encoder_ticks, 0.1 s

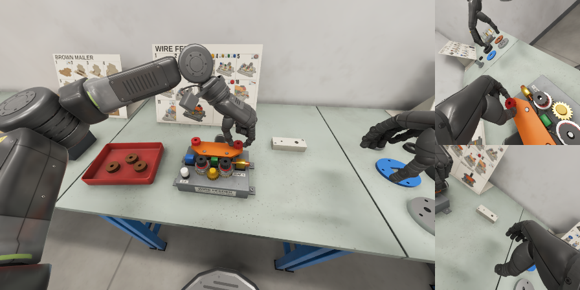R joints 115 78 -69 129 -90 88 -130, 405 -288 154, -1 8 -100, 100 5 0, 70, tips 15 4 125, 21 89 125, 4 89 126, -13 90 122, -28 91 109. L joints 110 30 -84 93 118 -68 -32, 473 2 99, 1 -1 -100, 9 100 -1, 11, tips 18 -29 124, 16 -66 125, 7 -45 62, -10 -43 56, -22 -42 51. Torso joints 175. Base. Head 8 35. Camera 167 11 397, 69 11 -71, 14 -99 -3
3359,2940,1259,3517,1020,3052,569,70,15,4,125,21,89,125,4,89,126,-13,90,122,-28,91,109,3295,2386,1097,3111,3386,1279,1681,11,18,-29,124,16,-66,125,7,-45,62,-10,-43,56,-22,-42,51,175,0,0,2048,2139,2451

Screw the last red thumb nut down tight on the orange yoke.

3359,2940,1260,3517,1020,3052,569,70,15,4,125,21,89,125,4,89,126,-13,90,122,-28,91,108,3294,2382,1098,3107,3391,1274,1681,13,17,-28,124,16,-68,125,7,-45,62,-10,-43,56,-22,-42,51,175,0,0,2048,2139,2451
